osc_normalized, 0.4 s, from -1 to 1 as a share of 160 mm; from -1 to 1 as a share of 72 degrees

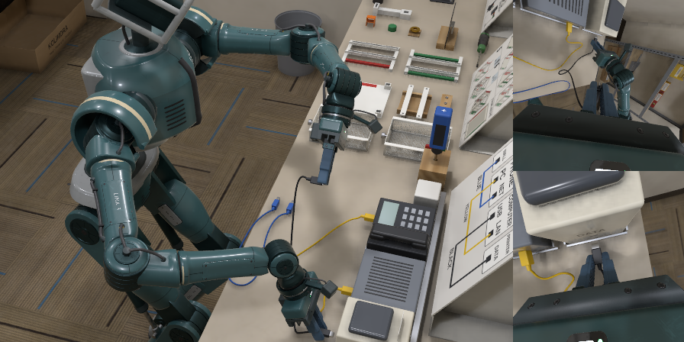R 558 -351 33, 43 0 -91, 0 -100 0, 15. L 504 -148 276, 0 -71 -71, 0 -71 71, 8. Base. Camera 753 -1365 1293, -24 74 -63, 95 31 0

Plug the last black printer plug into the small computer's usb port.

[0.081, -0.002, 0.008, -0.004, 0.008, 0.000, 1.00, 0.000, 0.000, 0.000, 0.000, 0.000, 0.000, 1.00, 0.000, 0.000, 0.000]
